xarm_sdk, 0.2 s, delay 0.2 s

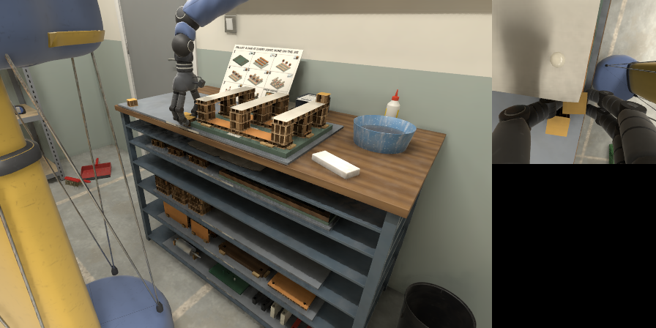R 466 -230 920, -1 1 -100, -96 29 1, 34, tips 0 -28 175, 15 28 177, -15 29 177. Base. Camera -487 -734 1267, 85 24 -46, 28 -96 1
arm.set_servo_cartesian([465.6, -229.9, 920.1, 179.5, 0.2, -107.0])
arm.set_gripper_position(188)
arm.move_thumb(0.0, -27.8, 175.1)
arm.move_index(15.2, 28.3, 177.1)
arm.move_middle(-15.2, 28.6, 177.4)
base.move(0.0, 0.0, 0.0)

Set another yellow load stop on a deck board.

arm.set_servo_cartesian([465.8, -230.0, 930.7, 179.5, 0.1, -107.0])
arm.set_gripper_position(106)
arm.move_thumb(0.0, -2.9, 166.1)
arm.move_index(15.2, 7.3, 171.1)
arm.move_middle(-15.2, 7.6, 170.5)
